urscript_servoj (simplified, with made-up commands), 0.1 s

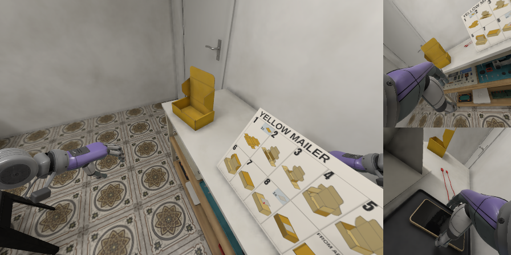R joints 82 71 -79 64 124 -39 -58, 513 -483 804, 0 -1 -100, 88 47 0, 87, tips 15 -4 125, 21 98 126, 4 97 125, -12 99 121. L joints 70 92 -73 121 85 -13 -11, 429 293 890, 21 -15 -97, -79 55 -26, 56, tips 15 -12 125, 21 -82 125, 4 -83 126, -13 -82 122. Torso joints 425. Base. Camera 172 6 1314, 74 6 -66, 8 -100 0
right: servoj([1.4254, 1.2451, -1.3850, 1.1224, 2.1648, -0.6809, -1.0167])
right: rq_move(25)
right: set_thumb([0.015, -0.004, 0.125])
right: set_index([0.021, 0.098, 0.126])
right: set_middle([0.004, 0.097, 0.125])
right: set_ring([-0.012, 0.099, 0.121])
left: servoj([1.2151, 1.6125, -1.2664, 2.1137, 1.4885, -0.2184, -0.1959])
left: rq_move(107)
left: set_thumb([0.015, -0.012, 0.125])
left: set_index([0.021, -0.082, 0.125])
left: set_middle([0.004, -0.083, 0.126])
left: set_ring([-0.013, -0.082, 0.122])
set_torso([0.425])
set_base([0.000, 0.000, 0.0000])

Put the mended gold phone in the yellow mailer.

right: servoj([1.3833, 1.2163, -1.3691, 1.0813, 2.1959, -0.6656, -1.0636])
right: set_thumb([0.015, -0.004, 0.124])
right: set_middle([0.004, 0.098, 0.125])
right: set_ring([-0.013, 0.099, 0.121])
left: rq_move(106)
left: set_ring([-0.013, -0.083, 0.122])
